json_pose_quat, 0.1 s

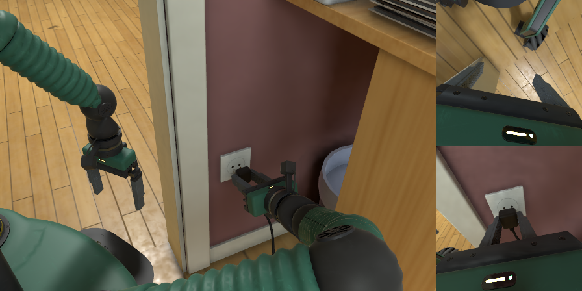R 550 -96 358, 44 83 -35, 89 -46 0, 35. L 348 131 323, 0 1 -100, -20 98 1, 110. Base. Camera -28 -448 981, 63 47 -61, 60 -80 0
{"right": {"position": [0.550, -0.096, 0.358], "rotation": [0.297, -0.702, -0.424, -0.489], "gripper": 0.035}, "left": {"position": [0.348, 0.131, 0.323], "rotation": [0.000, 0.102, -0.995, -0.003], "gripper": 0.110}, "base": [0.000, 0.000, 0.000]}

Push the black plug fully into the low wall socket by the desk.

{"right": {"position": [0.552, -0.094, 0.358], "rotation": [0.297, -0.703, -0.423, -0.489], "gripper": 0.000}}
